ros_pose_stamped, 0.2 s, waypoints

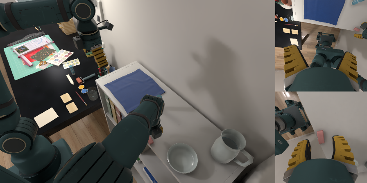R 485 -108 43, 0 0 -100, 98 -17 0, 55. L 433 170 292, 0 0 -100, 0 -100 0, 87. Camera 250 -358 689, 39 55 -74, 80 -60 -2
right_pose: {position: {x: 0.4852, y: -0.1075, z: 0.0434}, orientation: {x: 0.766, y: 0.643, z: -0.002, w: 0.000}}
right_gripper: {position: 0.0553}
left_pose: {position: {x: 0.4327, y: 0.1703, z: 0.2923}, orientation: {x: 1.000, y: 0.000, z: 0.000, w: 0.000}}
left_gripper: {position: 0.0870}

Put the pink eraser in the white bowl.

right_pose: {position: {x: 0.4852, y: -0.1075, z: 0.0319}, orientation: {x: 0.768, y: 0.641, z: -0.002, w: 0.000}}
right_gripper: {position: 0.0540}
left_pose: {position: {x: 0.4326, y: 0.1703, z: 0.2923}, orientation: {x: 1.000, y: 0.000, z: 0.000, w: 0.000}}
